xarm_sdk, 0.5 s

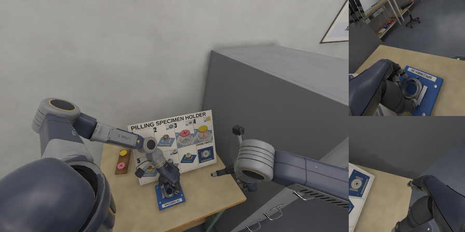R 408 -18 183, 2 46 -89, 52 -76 -39, 96, tips 15 -12 123, 21 106 124, 4 106 125, -13 107 122, -28 104 102. L 317 183 31, -18 -4 -98, -15 99 -2, 35, tips 14 -12 124, 15 -81 125, 6 -44 74, -10 -40 65, -21 -40 59. Base. Camera 109 43 653, 69 38 -62, 48 -88 0
right.set_servo_cartesian([407.9, -17.6, 182.5, -156.2, -14.6, 27.9])
right.set_gripper_position(850)
right.move_thumb(15.0, -12.0, 123.1)
right.move_index(21.1, 105.7, 124.2)
right.move_middle(4.0, 106.2, 125.3)
right.move_ring(-12.5, 106.7, 121.6)
right.move_little(-28.1, 104.4, 102.2)
left.set_servo_cartesian([316.6, 183.0, 30.8, -179.1, -10.7, -171.5])
left.set_gripper_position(309)
left.move_thumb(14.0, -12.4, 124.3)
left.move_index(15.2, -81.0, 125.1)
left.move_middle(6.2, -43.6, 74.2)
left.move_ring(-10.1, -40.4, 65.2)
left.move_little(-21.4, -39.7, 59.2)
base.move(0.0, 0.0, 0.0)

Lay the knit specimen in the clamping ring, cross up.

right.set_servo_cartesian([407.9, -17.7, 182.5, -156.2, -14.6, 27.9])
left.set_servo_cartesian([302.4, 200.5, 65.0, -178.1, -9.0, -173.5])
left.move_thumb(15.7, -12.6, 124.3)
left.move_index(15.2, -80.9, 125.2)
left.move_middle(6.2, -43.6, 74.5)
left.move_ring(-10.1, -40.6, 65.3)
left.move_little(-20.7, -39.4, 59.6)
base.move(0.0, -0.1, 0.0)
